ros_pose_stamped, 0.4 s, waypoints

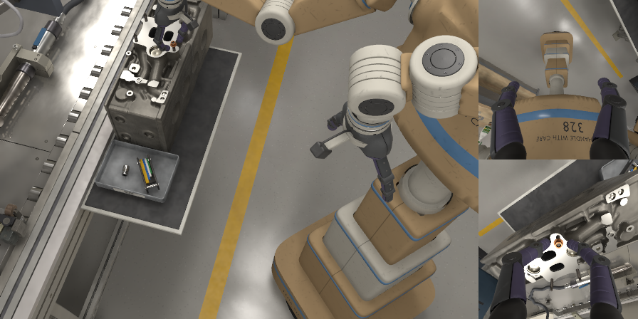R 376 -631 1121, 4 -4 -100, 97 24 3, 26, tips 0 -21 146, 0 22 147. L 313 -24 1416, -18 0 -98, 0 -100 0, 126, tips 0 75 146, 0 -74 147. Camera 681 193 2117, -25 -39 -88, -86 50 2
right_pose: {position: {x: 0.3757, y: -0.6309, z: 1.1210}, orientation: {x: 0.618, y: 0.786, z: -0.003, w: 0.026}}
right_gripper: {position: 0.0262}
right_thumb: {thumb_x: 0.0000, thumb_y: -0.0213, thumb_z: 0.1455}
right_index: {index_x: 0.0000, index_y: 0.0215, index_z: 0.1468}
left_pose: {position: {x: 0.3135, y: -0.0244, z: 1.4162}, orientation: {x: -0.996, y: 0.000, z: 0.091, w: 0.001}}
left_gripper: {position: 0.1261}
left_thumb: {thumb_x: 0.0000, thumb_y: 0.0746, thumb_z: 0.1460}
left_index: {index_x: 0.0000, index_y: -0.0741, index_z: 0.1465}

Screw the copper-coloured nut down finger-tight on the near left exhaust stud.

right_pose: {position: {x: 0.3767, y: -0.6323, z: 1.1210}, orientation: {x: 0.192, y: 0.981, z: -0.014, w: 0.023}}
right_gripper: {position: 0.0273}
right_thumb: {thumb_x: 0.0000, thumb_y: -0.0214, thumb_z: 0.1455}
right_index: {index_x: 0.0000, index_y: 0.0220, index_z: 0.1459}
left_pose: {position: {x: 0.3133, y: -0.0249, z: 1.4162}, orientation: {x: -0.996, y: -0.001, z: 0.094, w: 0.000}}
